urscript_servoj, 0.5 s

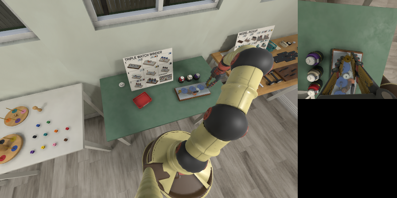R joints 37 29 35 68 0 48 -145, 568 -401 78, 0 0 -100, -95 -31 0, 23. Torso joints 254. Base. Camera 45 179 887, 47 -4 -88, -9 -100 0
servoj([0.6435, 0.4976, 0.6139, 1.1834, 0.0073, 0.8378, -2.5331])
rq_move(211)
set_torso([0.254])
set_base([0.000, 0.000, 0.0000])

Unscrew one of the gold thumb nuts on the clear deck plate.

servoj([0.6432, 0.5047, 0.6109, 1.1771, 0.0076, 0.8429, -2.5335])
rq_move(184)
set_base([0.000, 0.000, 0.0001])
